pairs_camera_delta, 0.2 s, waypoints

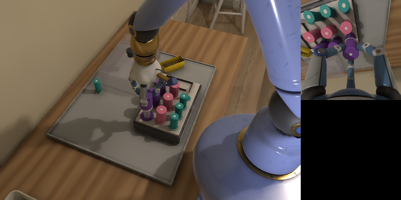R -13 -15 802, 1 64 77, -92 31 -24, 35, tips 0 -25 146, 21 12 146, -23 14 146. Base. Camera 780, -1 -64 -77

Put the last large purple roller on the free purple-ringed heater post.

position x=+0 y=+9 z=+12 rotation rx=+0.1 ry=-0.1 rz=+0.0 grip=-15 thumb thumb_x=+0 thumb_y=+14 thumb_z=-5 index index_x=-18 index_y=-11 index_z=-9 middle middle_x=+18 middle_y=-10 middle_z=-8 | base forward=+0 left=+0 turn_left=+0.0
